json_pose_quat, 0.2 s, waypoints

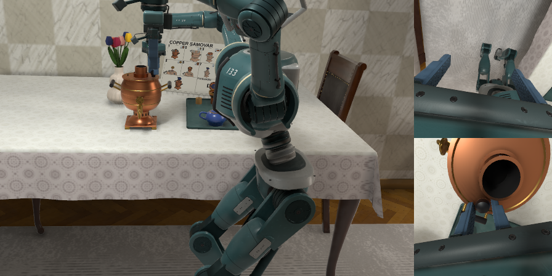R 363 -524 1023, 0 1 -100, 57 -82 -1, 29. L 352 224 1230, 0 0 -100, 0 -100 0, 110. Base. Camera 334 1353 1466, -11 -92 -37, -99 9 5
{"right": {"position": [0.363, -0.524, 1.023], "rotation": [0.004, -0.953, -0.301, -0.001], "gripper": 0.029}, "left": {"position": [0.352, 0.224, 1.230], "rotation": [0.000, 1.000, 0.001, 0.000], "gripper": 0.110}, "base": [0.000, 0.000, 0.000]}

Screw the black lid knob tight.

{"right": {"rotation": [0.004, -0.954, -0.300, 0.000], "gripper": 0.026}}
